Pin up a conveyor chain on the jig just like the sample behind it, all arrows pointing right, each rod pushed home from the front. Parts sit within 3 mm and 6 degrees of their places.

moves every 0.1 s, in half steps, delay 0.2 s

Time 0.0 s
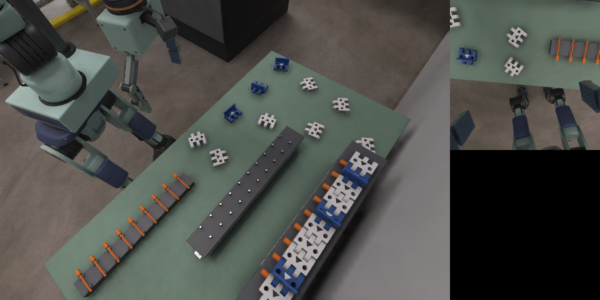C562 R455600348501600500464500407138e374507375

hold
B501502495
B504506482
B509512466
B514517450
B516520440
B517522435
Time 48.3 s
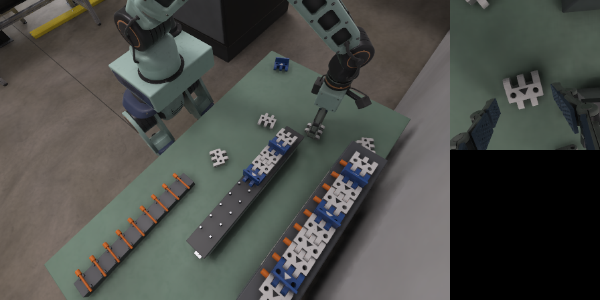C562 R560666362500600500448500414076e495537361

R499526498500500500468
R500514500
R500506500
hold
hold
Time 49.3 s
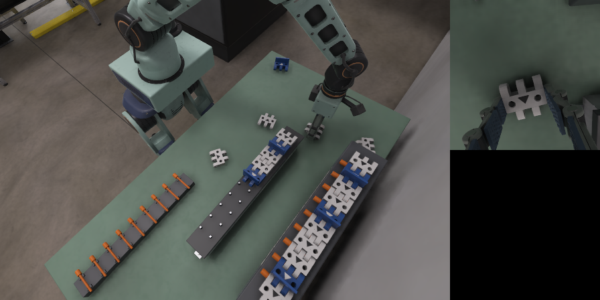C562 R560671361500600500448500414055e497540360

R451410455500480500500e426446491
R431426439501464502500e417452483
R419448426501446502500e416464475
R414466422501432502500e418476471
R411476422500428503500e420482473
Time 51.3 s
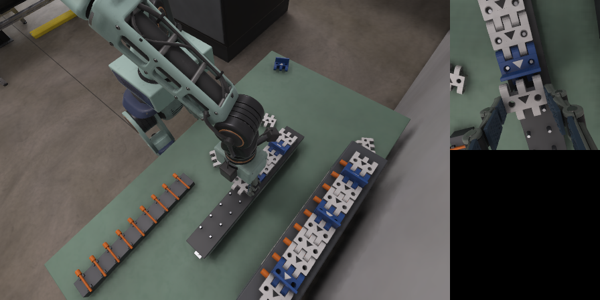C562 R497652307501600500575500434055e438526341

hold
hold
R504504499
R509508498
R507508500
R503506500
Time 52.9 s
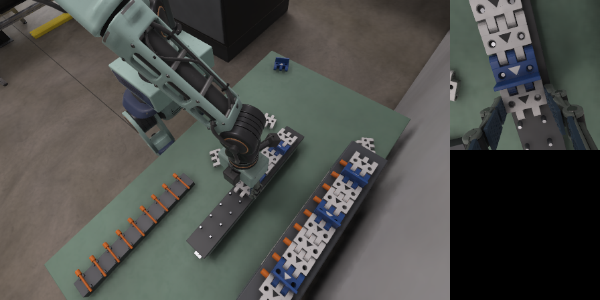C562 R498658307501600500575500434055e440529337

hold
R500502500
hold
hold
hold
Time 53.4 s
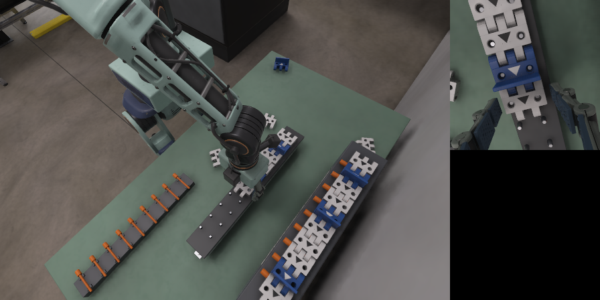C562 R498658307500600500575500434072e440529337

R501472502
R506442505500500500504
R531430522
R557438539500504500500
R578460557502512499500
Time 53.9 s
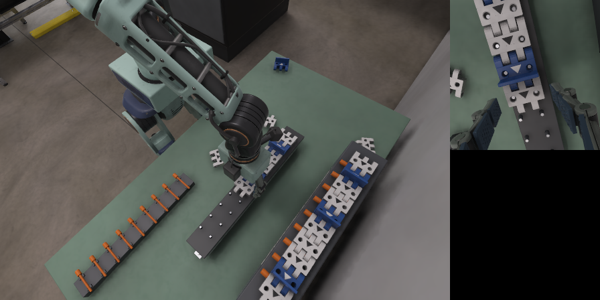C562 R499650308501600500575499434076e439526341

R588480567502520499500
R595494573503528498500
R599500578503536498500e565508506
R596504578503538498500
R594506575502536496500
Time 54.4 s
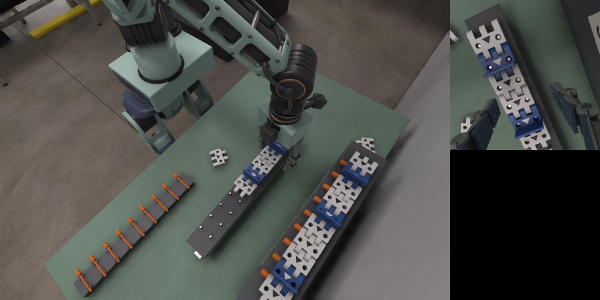C562 R523642325502600501561500421076e451522347

R591504574501536494500
R591502574501538494500
R593500573502538496500
R596500571504538495500
R601500561501536494500
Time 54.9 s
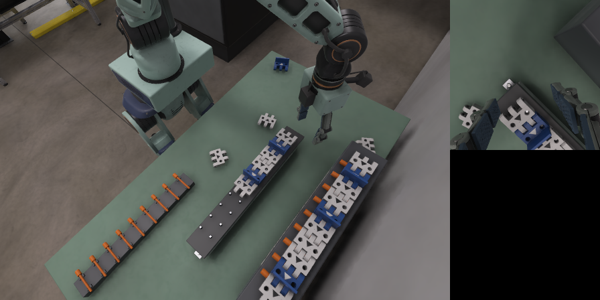C562 R548643346505600501530499404076e470525352

R609502551501536494500e574538525
R600504523499532496500e565544513
R586504495499528496500
R566502481499520496500
R546500475499512496500
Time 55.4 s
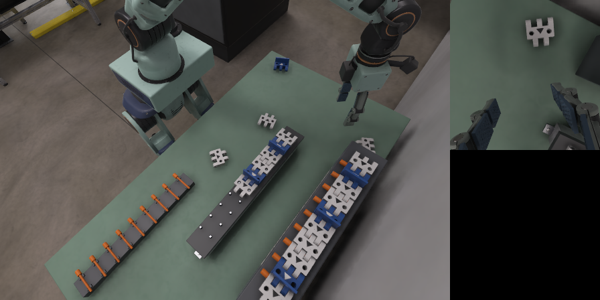C562 R576644358508600499497500400076e490535358

R542500466499510496500
R546506458500508497500
R550520457499506498500
R550534463499504498500
R533540478
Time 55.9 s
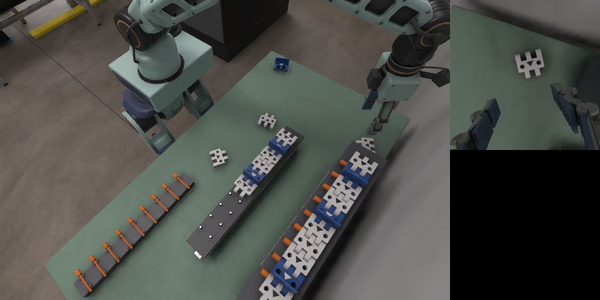C562 R590645349510600499485500401076e500545358

R514538489
R503522498
R500510497
hold
hold
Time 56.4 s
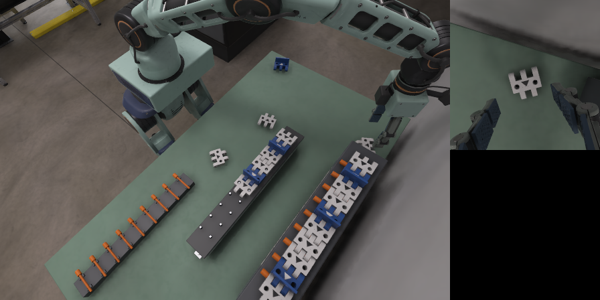C562 R596653345510599498484500401076e507556357

hold
R498508501
R497518500
R499526498
R502530499
R501534502
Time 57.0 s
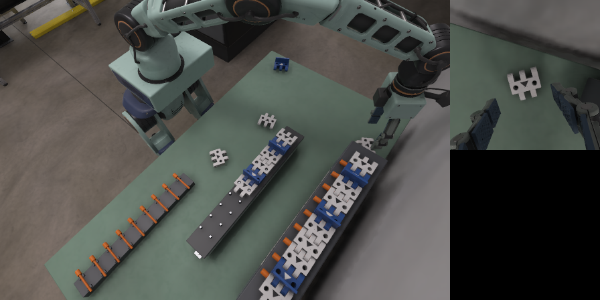C562 R595655345510599498484500401076e507556356

R500536500
R502534499
R503534500
R503532500
R502528499
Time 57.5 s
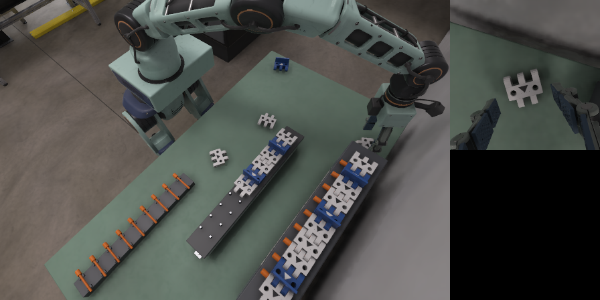C562 R596664344510599498484500401076e509561356

R502524499
R503518500500500500468
R503512500
R501508502
hold
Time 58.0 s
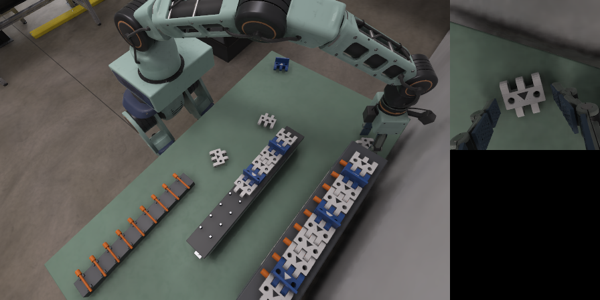C562 R596672344510599498484500401076e510565356

hold
hold
R499478498
R498458497
R493448500e484470495
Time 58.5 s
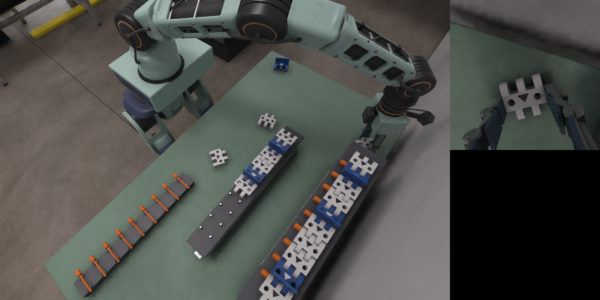C562 R596673345510599498484500401055e511566356

R488448507
R481444512
R476442518
R463442530500498500500
R452450539501494502500
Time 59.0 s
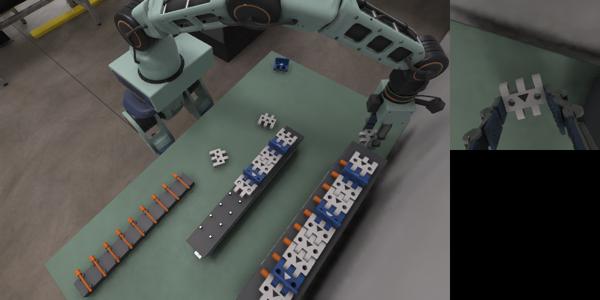C562 R594659346511599498484500401055e506556356

R453466538501492502500
R458486534501492502500
R447494533501486502500
R428492524501480502500
R404490499501474502500
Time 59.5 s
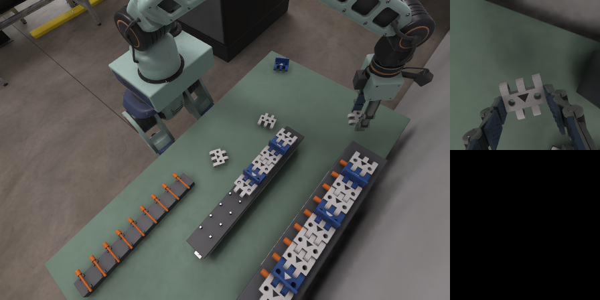C562 R582648355511599498489500401055e496540358

R388490471501468502500e417454473
R391492445501466502500e412466463
R400492430501466502500e418478461
R408496424500466503500
R405498421500464503500
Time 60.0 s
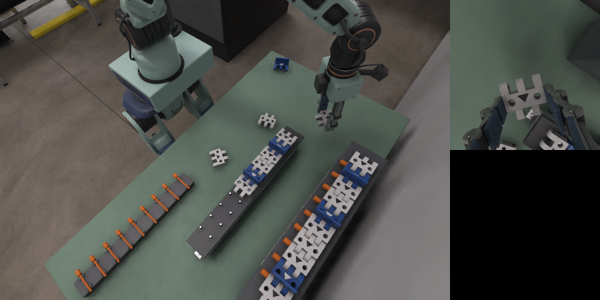C562 R557646352511599501515499401055e477528354

R408496424501466502500
R409496426501466502500
R405494424500466503500
R400494417500466503500e422504476
R401494419500466500500e422508476
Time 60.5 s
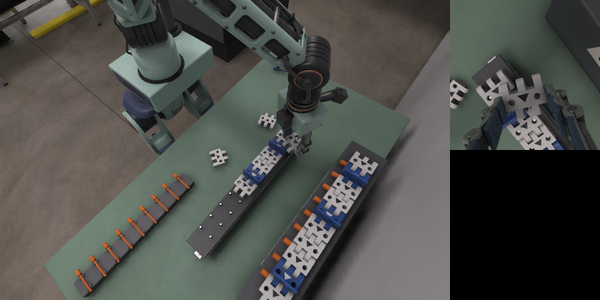C562 R531645332510599505546500411055e455524346

R401494422500468500500e424508482
R399498426498472501500e432508486
R402508426498478501500e438512487
R419520436e454520482
R446530448500496503500
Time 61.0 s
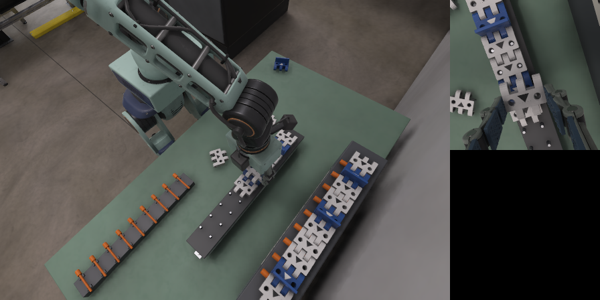C562 R504643310508599507571499430055e434526341

R473534470
R493534490
R501524502
R504510502
R500502500
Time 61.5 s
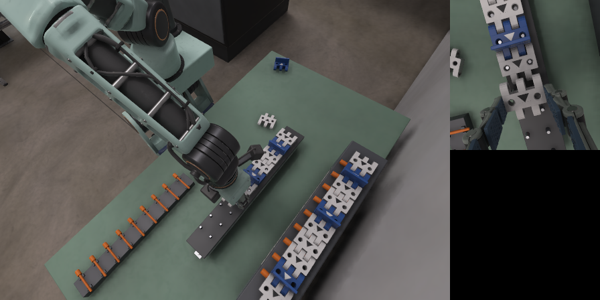C562 R490651299506599508575500434055e427531336

R500500500
hold
hold
R504502502
R508506504
R505508504
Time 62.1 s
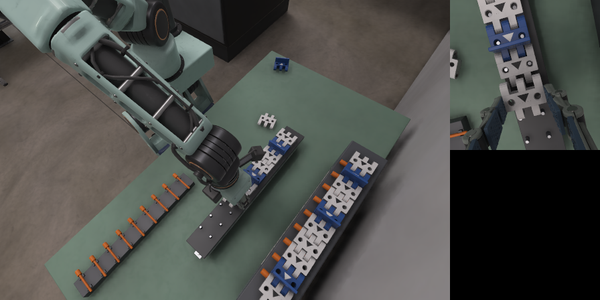C562 R491653299506600507575500434055e428532335

R501508502
R497506502500500497500
R495504504
R498508501
R503514498
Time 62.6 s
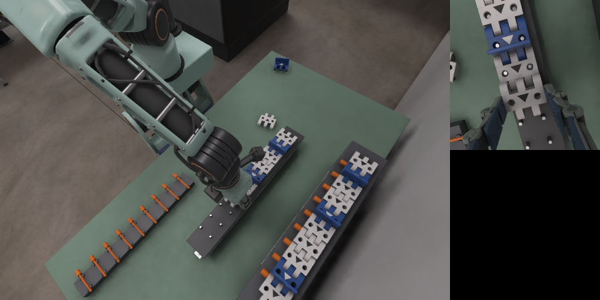C562 R491654300507599507575499433055e428532335

R503516498
R503516500
R501510502500500500500
hold
hold
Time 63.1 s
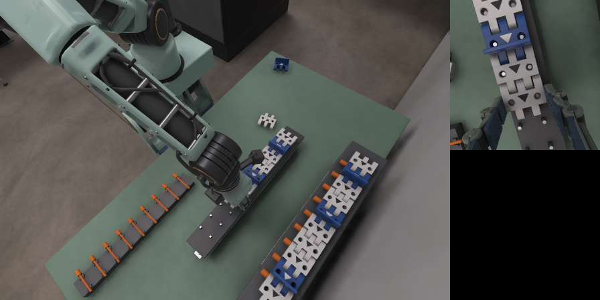C562 R491658300507599507575500434055e429534333

R501506502500500500517
hold
hold
hold
hold
hold
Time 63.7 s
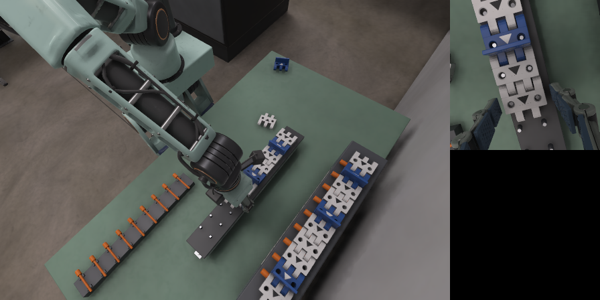C562 R492658300507599508575500434072e429534333

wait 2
R501474502
R503446510500500500504
R514438535
R528446564500498500500
R536466588498492501500
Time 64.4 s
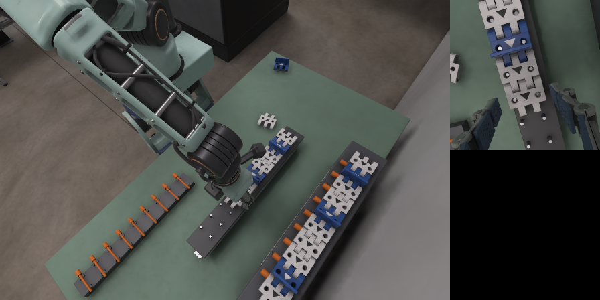C562 R492651302507599507575499434075e428531336

R538484604498488504500
R543498610498486504500e537474532
R549506608497484502500e544482525
R548510607497484502500e548486524
R547510609497484502500e552488526
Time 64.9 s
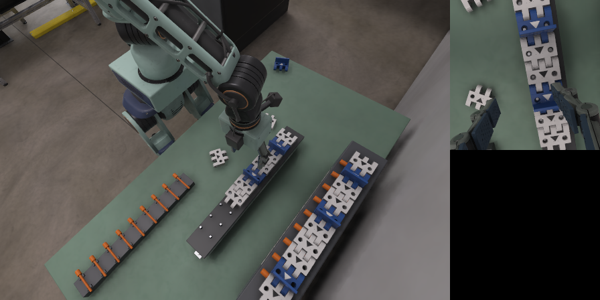C562 R503645328504600505581499441076e435520348

R549508611497484502500e555490526
R547508612497486502500e558496524
R546516611497488502500
R540528600498490501500
R528548574500494500500
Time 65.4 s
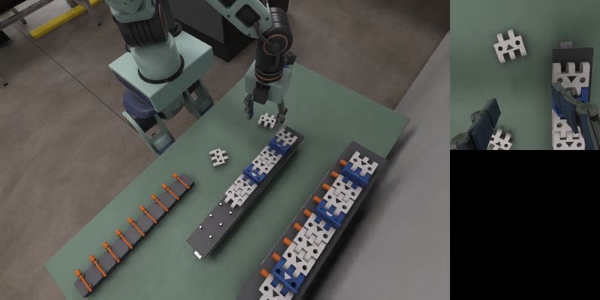C562 R516648358501600501588500453076e450517356

R516562548
R509558526
R503542508
R500524500
R499510498
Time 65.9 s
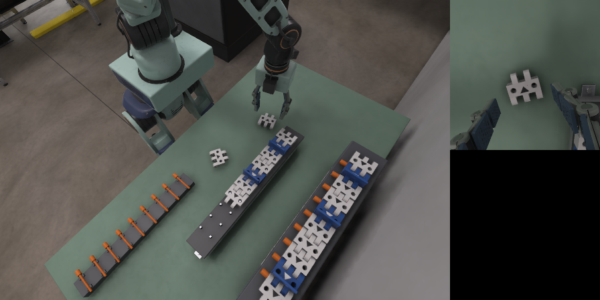C562 R522661373500600500590500456076e469522357

hold
R500500500500498500500
hold
hold
R500510503
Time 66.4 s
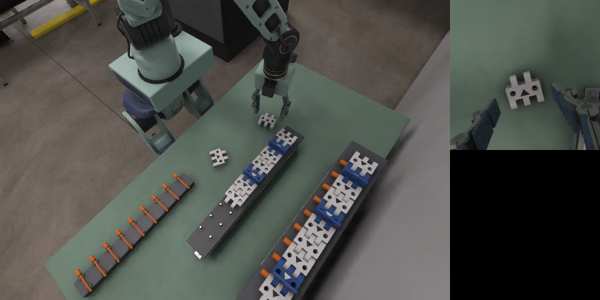C562 R522663373500600500590500457076e471524356

R500520503500502500500
R500530503
R498532501
R497530500
R498524501500500500468
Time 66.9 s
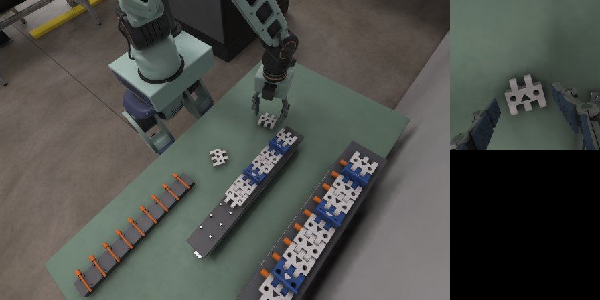C562 R522668373500600500590500456076e474526355

R498514501
R499506498
hold
hold
hold
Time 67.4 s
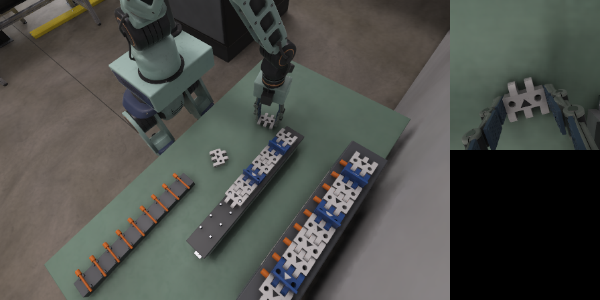C562 R521673373500600500590500456055e479529355

R501472502
R502440499
R494414489
R486402478500502500500e410454513
R480406457501516502500e408458517
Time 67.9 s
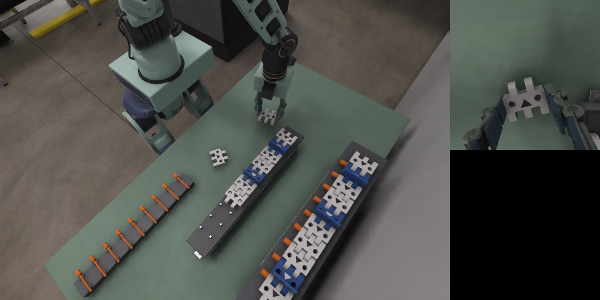C562 R522664373501600500590499456055e474525356

R475424441501532502500
R476452438503552500500
R474474439501570502500
R475488444501576502500
R476496445500576500500
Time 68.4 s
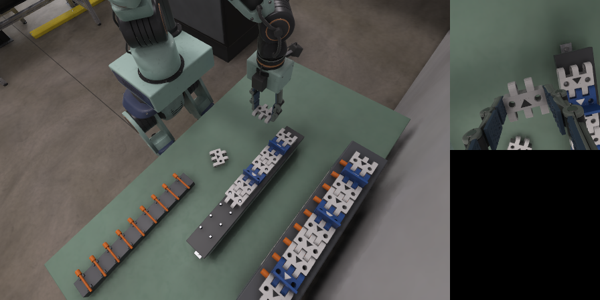C562 R516644360501600501573500431055e452514363

R477498450498576501500
R478498451498576501500
R478500451498576501500
R478502451500576500500
R479502448500576500500
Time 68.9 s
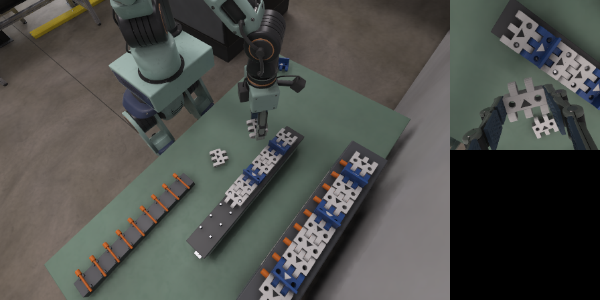C562 R509643346501600500508500400055e450512367

R479502448498576501500e498502491
R477502450498576501500e498502491
R474502449498576501500e498502494
R475500451500576500500
R477500452500574500500
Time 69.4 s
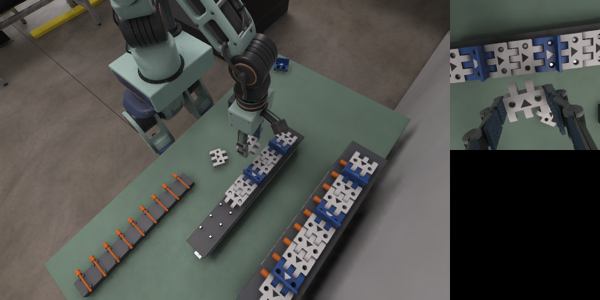C562 R503644332500600500439500421055e449512365

R478500451498574501500
R479500448498576501500
R479500448498576501500
R477498447497576500500
R478498451499576498500
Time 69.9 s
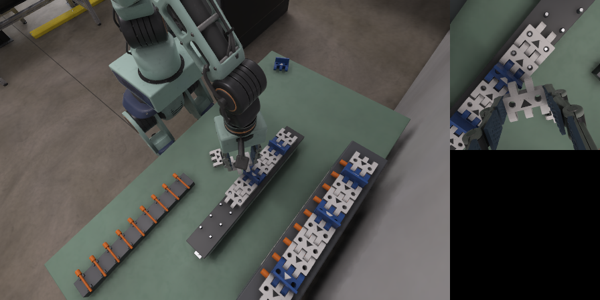C562 R497644318500600500402500481055e450514363

R477500452500576500500
R473504440498576501500
R470508430498570501500
R470516430500550500500e497522457
R473524440499526498500
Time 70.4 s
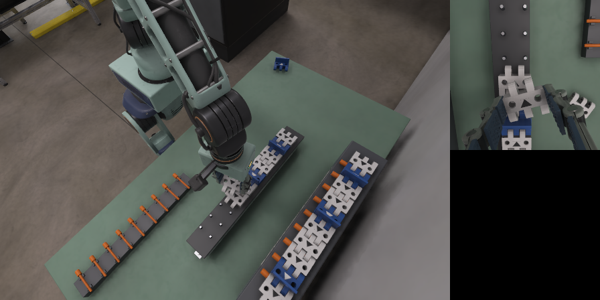C562 R490644303499600500414499551055e452516358

R482532463497510500500
R494534489
R500522500
R501510502
hold
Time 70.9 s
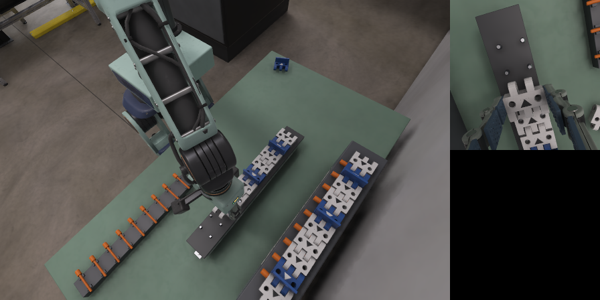C562 R485652292499600500425500566055e452522349

R501500502
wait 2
R503502500
R504506502
R502510503
R501510502
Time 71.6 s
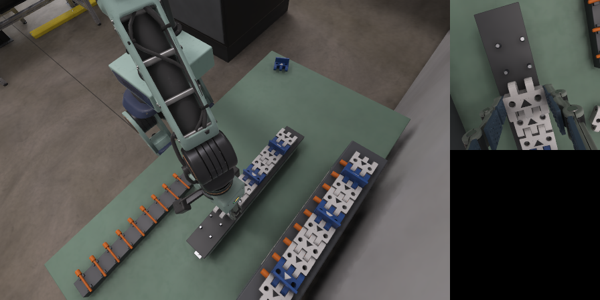C562 R485652293499600499425500566055e453522348

R498506501
R497506502
R500508500
R502512496
R502516496
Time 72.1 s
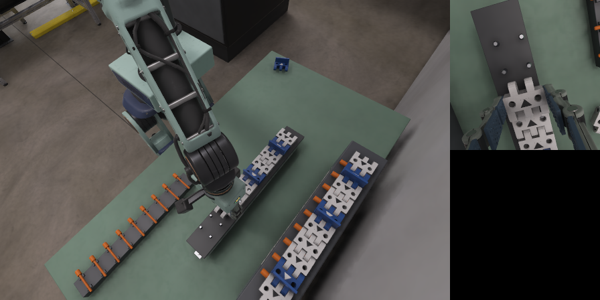C562 R485655293499600499425500566055e453523347

R502516499
R500508500
hold
hold
R500502500500500500517
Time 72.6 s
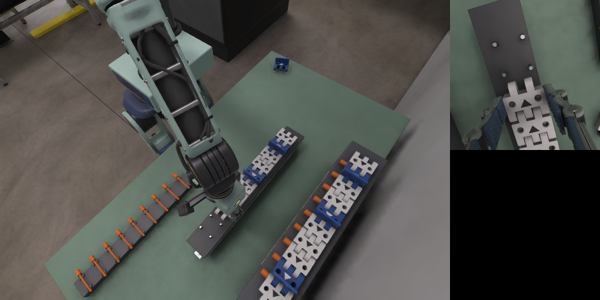C562 R485658293499600499425500566055e454525345

hold
hold
hold
hold
hold
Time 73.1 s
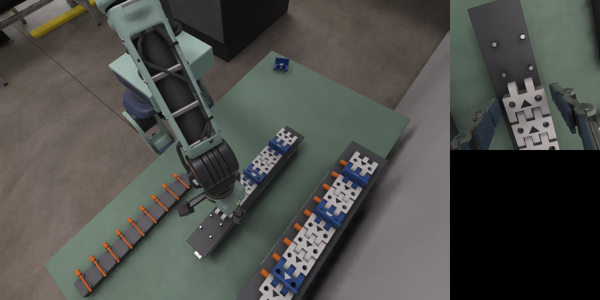C562 R486658293499600499425500566072e454525345

R502472506
R506446515500500500504
R517440545
R528454577
R537476600501496502500
R544492612503492500500
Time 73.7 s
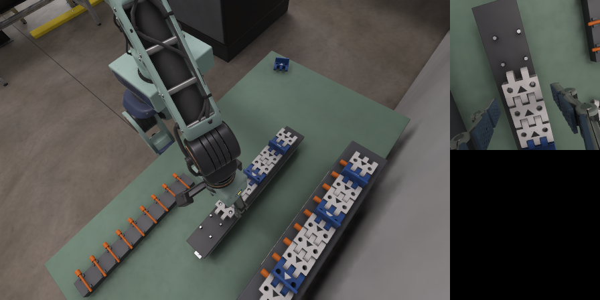C562 R487649297500600499425500566076e453519353

R547502615503488500500
R546504618502486499500
R545502616500486500500
R544502615501486502500
R547504612503486500500e507494530
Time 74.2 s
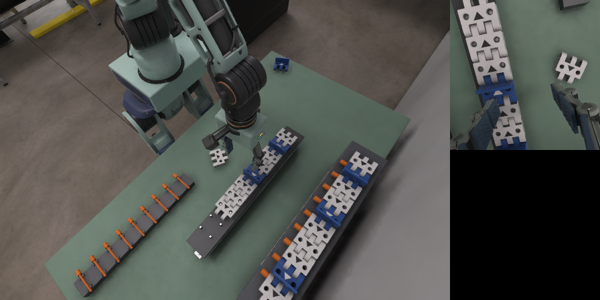C562 R499646327500600499420500560076e456512369

R549506615502486499500e512496523
R551506614502486499500e521498524
R552504616502486499500e525502524
R545502619503486500500
R538500624503486500500
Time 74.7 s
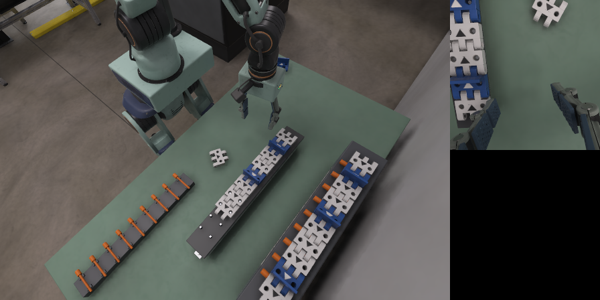C562 R512647359499600499412500548076e460510379

R536504621502486499500
R535508619502486499500
R539508621502486499500
R540504620502486499500
R542504616503486500500
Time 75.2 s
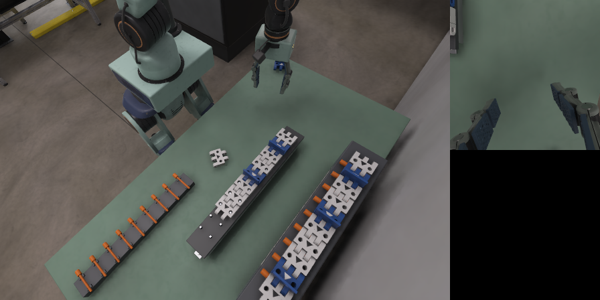C562 R523648392499600498407500536076e468511386

R544506615503488500500
R544514612502490499500
R542522609502492499500e561536534
R532538589e560540530
R524550562
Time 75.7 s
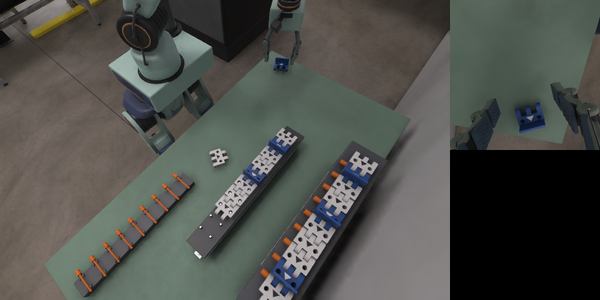C562 R535650425499600499403499525076e482517396

R512548533
R504540512
R501522502
R501508502
hold
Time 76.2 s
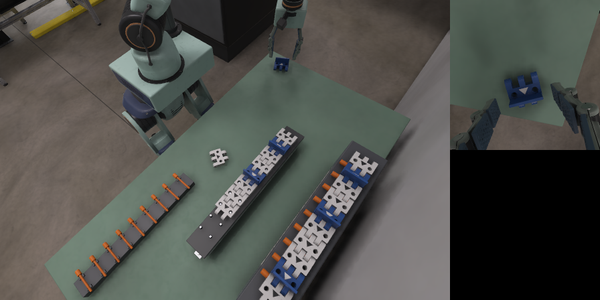C562 R541662440499600499403499523076e495527403

R502500499
hold
hold
R501510504
R500522507
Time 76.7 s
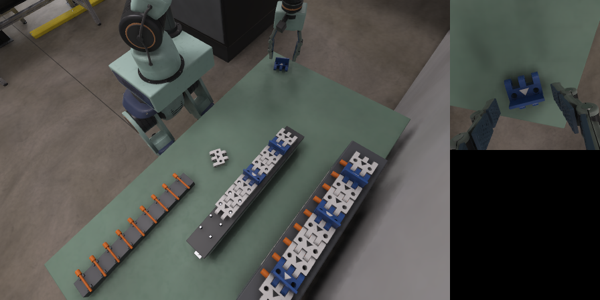C562 R541663440499600499403499523076e496527403

R502530506
R502532503
R501530502
R498526501502500499468
R500516500
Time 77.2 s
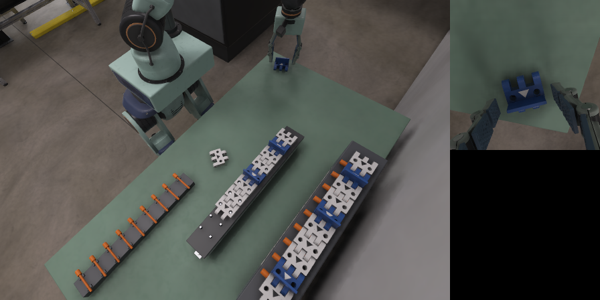C562 R542669441499600499403499523076e499531405

R500508500
hold
hold
hold
R498474497
